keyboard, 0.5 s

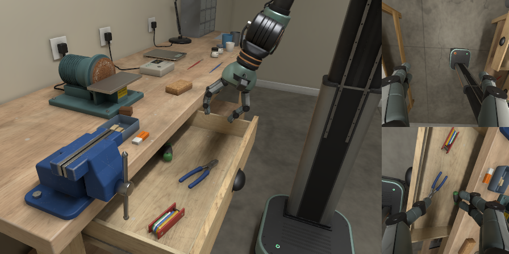R 93 325 678, -36 93 3, -93 -36 4, 53, tips 0 -36 146, 12 35 146, -12 34 147. L 781 -106 485, 0 100 0, -92 0 38, 126, tips 0 75 145, 12 -74 147, -12 -74 147. Camera 577, 2 48 88, 100 -4 0

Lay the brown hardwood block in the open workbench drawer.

R> a91 f7 w44 i13 q26 l1
